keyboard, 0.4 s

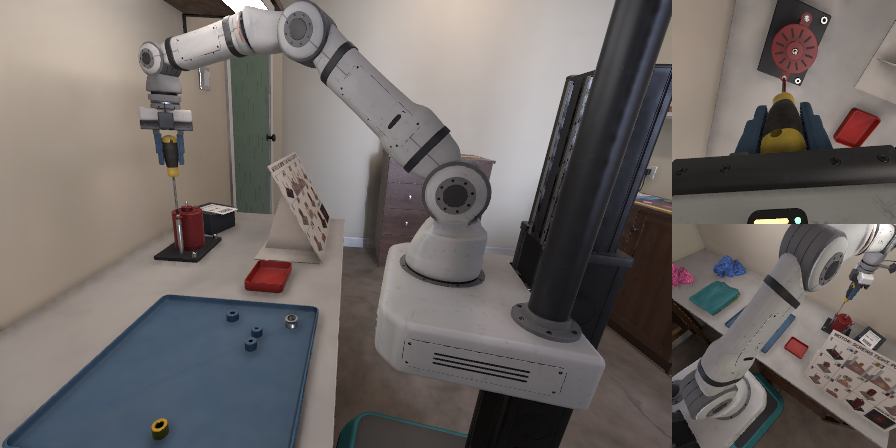R -409 117 800, 0 100 1, 92 0 40, 33. Base. Camera 1164, 2 31 95, 100 -6 0

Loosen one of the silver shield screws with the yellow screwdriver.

> f5 x9
